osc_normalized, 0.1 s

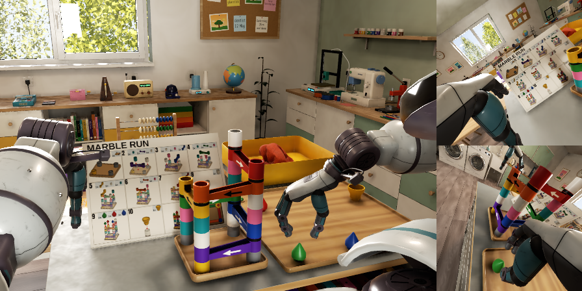R 602 -66 93, 1 0 -100, 71 71 0, 44, tips 21 25 153, 34 90 154, 9 90 155. L 807 445 205, 20 -6 -98, -94 26 -21, 119, tips 22 14 152, 30 -130 154, 6 -130 154. Camera -97 578 604, 83 -47 -29, -49 -87 1

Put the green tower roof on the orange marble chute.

[-0.001, 0.000, -0.028, 0.000, 0.000, 0.000, 0.25, 0.000, 0.000, 0.000, 0.000, 0.000, 0.000, 0.000, 0.000, 0.000, 0.000, 0.000, 0.000, 0.000, 0.000, 0.000, -1.00, 0.000, 0.000, 0.000, 0.000, 0.000, 0.000, 0.000, 0.000, 0.000]
